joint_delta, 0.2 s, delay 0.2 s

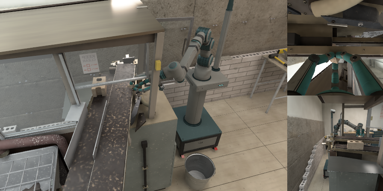R joints 46 18 18 79 -74 52 41, 377 -704 1173, -21 -87 -45, 79 -42 44, 20, tips 0 -12 179, 11 6 179, -30 18 185. Camera 1451 -902 1965, -76 18 -62, 24 97 -2

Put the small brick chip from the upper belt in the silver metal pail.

R500500498498504501495496t500500500i498500499m503498499
